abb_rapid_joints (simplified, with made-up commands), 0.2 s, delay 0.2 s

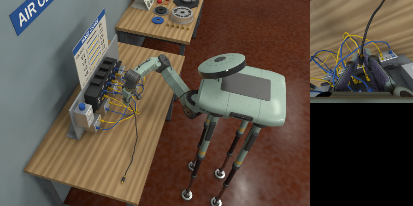R joints 37 113 -59 104 110 -114 99, 631 130 215, 18 -8 -98, 39 92 0, 15. Torso joints 578. Base. Camera 216 1169 1528, 15 -63 -76, -96 -28 4
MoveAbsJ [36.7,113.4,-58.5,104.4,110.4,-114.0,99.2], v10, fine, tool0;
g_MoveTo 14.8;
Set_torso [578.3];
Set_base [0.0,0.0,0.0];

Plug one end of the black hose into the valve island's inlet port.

MoveAbsJ [32.7,114.5,-61.7,95.1,106.8,-110.8,76.1], v200, fine, tool0;
g_MoveTo 0.0;
